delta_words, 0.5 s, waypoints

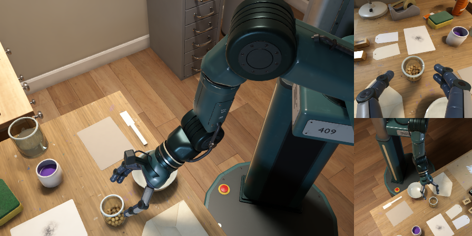R -113 648 322, -71 64 -28, -37 0 93, 69, tips 0 -41 123, 10 42 124, -10 42 124. Camera 1494, 0 77 64, 100 0 0

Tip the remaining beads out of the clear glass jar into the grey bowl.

R left 21 down 54 near 9 tipaway 1 cw 1 close 10t500507499i500490499m500490499
